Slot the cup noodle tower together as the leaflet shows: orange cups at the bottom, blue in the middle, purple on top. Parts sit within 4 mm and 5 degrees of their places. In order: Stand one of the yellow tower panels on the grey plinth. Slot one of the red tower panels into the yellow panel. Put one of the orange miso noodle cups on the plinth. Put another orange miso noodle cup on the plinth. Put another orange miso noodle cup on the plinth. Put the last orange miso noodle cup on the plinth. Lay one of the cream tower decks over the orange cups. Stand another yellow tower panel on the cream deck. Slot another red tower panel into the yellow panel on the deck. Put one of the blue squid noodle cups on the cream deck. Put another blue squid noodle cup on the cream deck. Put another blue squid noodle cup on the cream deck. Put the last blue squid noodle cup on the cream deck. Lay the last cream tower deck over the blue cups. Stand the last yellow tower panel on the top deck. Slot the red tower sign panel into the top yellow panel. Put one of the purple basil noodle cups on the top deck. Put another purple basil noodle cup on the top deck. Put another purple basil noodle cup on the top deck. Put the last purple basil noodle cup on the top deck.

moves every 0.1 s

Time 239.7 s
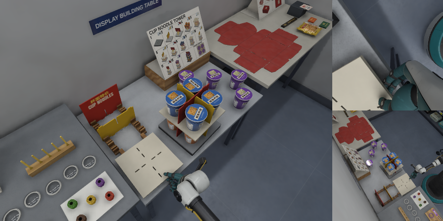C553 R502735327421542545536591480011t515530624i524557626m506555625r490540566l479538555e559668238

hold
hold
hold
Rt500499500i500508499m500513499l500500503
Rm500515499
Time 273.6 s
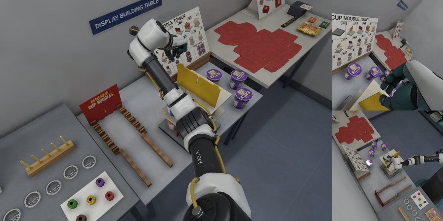C553 R507634416516598510550483585008t515535624i524558625m506558625r490540566l479539560e523629329

B479467555
B478466557
B477465558
R500498499 B477464560
B477464560
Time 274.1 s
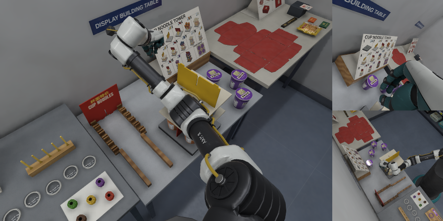C553 R483633423513598514530483594008t515535624i524558625m506558625r490540566l479539560e518629341

B477463561
B477463561
B477464560
B477465559
B477465558
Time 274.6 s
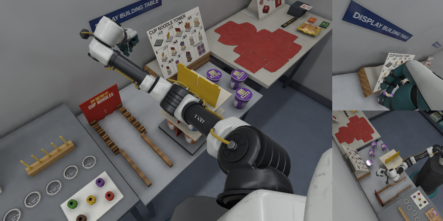C553 R457633424510598516508483598008t515535624i524558625m506558625r490540566l479539560e510629353

B478466556
B480468553
B481470551
B482472547
B483474544
